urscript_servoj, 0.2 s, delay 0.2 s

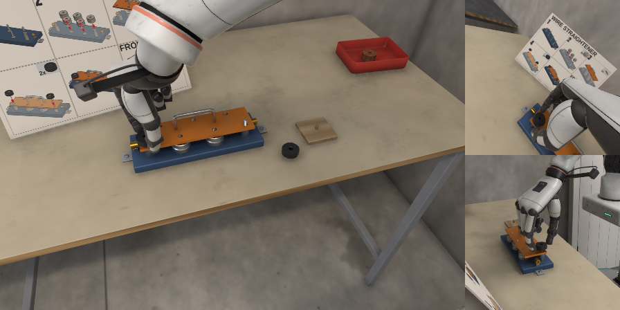R joints -32 24 101 -36 25 36, 640 341 76, 0 0 -100, 97 25 0, 25, tips 21 34 176, 22 99 178, 9 61 105, -14 57 94, -30 56 85. Torso joints 465. Camera 139 359 507, 65 -25 -72, -36 -93 0
servoj([-0.5598, 0.4169, 1.7693, -0.6314, 0.4331, 0.6334])
rq_move(208)
set_thumb([0.021, 0.034, 0.176])
set_index([0.022, 0.099, 0.178])
set_middle([0.009, 0.061, 0.105])
set_ring([-0.014, 0.057, 0.094])
set_little([-0.030, 0.056, 0.085])
set_torso([0.465])

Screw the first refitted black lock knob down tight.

rq_move(254)
set_thumb([0.022, 0.039, 0.177])
set_index([0.022, 0.091, 0.178])
set_middle([0.009, 0.062, 0.105])
set_ring([-0.014, 0.057, 0.093])
set_little([-0.030, 0.055, 0.084])
